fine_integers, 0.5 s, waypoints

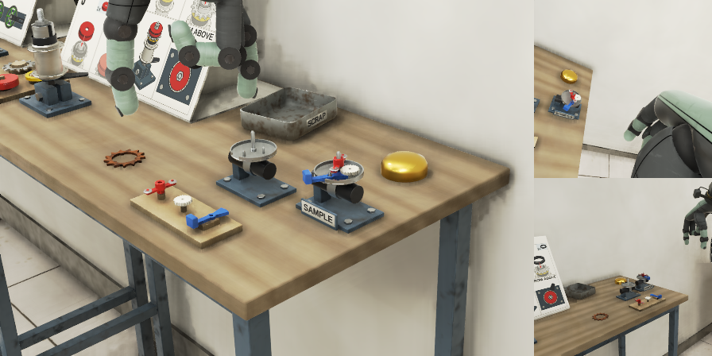R 327 -457 230, 0 1 -100, 80 -60 -1, 60, tips 20 2 149, 20 110 150, 8 53 90, -13 48 80. Camera -194 -957 484, 70 56 -43, 61 -79 -5
32673,-45712,22970,-28044,-13962,2,6024,2001,175,14882,1987,10959,15001,782,5258,8999,-1346,4813,7995

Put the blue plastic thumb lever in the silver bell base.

36313,-41642,19823,-30005,-9157,48,4264,1954,1481,14877,1934,9802,14995,765,5194,8941,-1347,4795,7991
